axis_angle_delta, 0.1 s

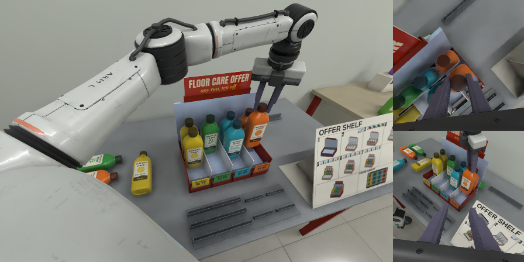R 573 -176 414, 7 74 -67, 100 -9 0, 44. L 651 133 288, 20 7 -98, 32 -95 0, 32. Base. Head 36 42. Camera 138 49 592, 60 44 -67, 59 -81 0

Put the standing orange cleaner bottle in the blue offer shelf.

right position: -0.1 0.0 0.0
left position: 0.1 0.1 -3.0; rotation: 0.47 0.88 -0.03 0.1; gripper: 0.0
base: 0.0 0.0 0.0
head: -0.1 0.0
